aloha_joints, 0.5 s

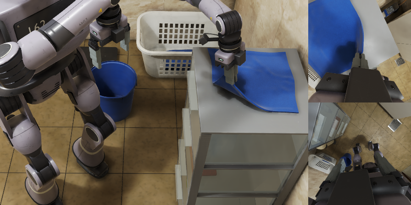R joints 108 -2 -79 87 108 -100 93, 336 61 440, 0 0 -100, 0 -100 0, 94. L joints 73 47 -61 78 -112 91 -153, 570 357 295, 23 2 -97, 4 -100 -1, 5. Torso joints 378. Camera 1005 -476 1258, -43 47 -77, 71 70 3
[1.273, 0.826, -1.069, 1.353, -1.952, 1.586, -2.670, 0.05, 1.890, -0.035, -1.382, 1.525, 1.886, -1.753, 1.619, 1.00, 0.378]

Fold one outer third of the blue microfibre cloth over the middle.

[1.075, 1.165, -1.040, 1.700, -1.938, 1.522, -2.254, 0.07, 1.890, -0.037, -1.382, 1.523, 1.885, -1.753, 1.619, 1.00, 0.378]
